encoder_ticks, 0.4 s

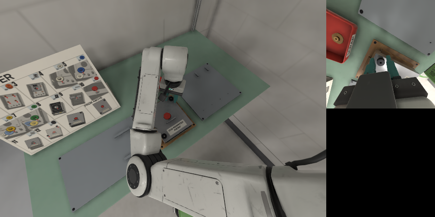R joints -57 44 80 112 -48 -113 9, 710 -36 56, -1 0 -100, -78 -63 1, 33. Torso joints 508. Base. Head -34 64. Camera 493 160 540, 36 -25 -90, -57 -82 0
1397,2552,2963,3321,1499,767,2148,33,508,0,0,2048,1656,2777

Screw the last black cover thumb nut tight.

1404,2502,2917,3327,1546,723,1880,33,508,0,0,2048,1656,2777
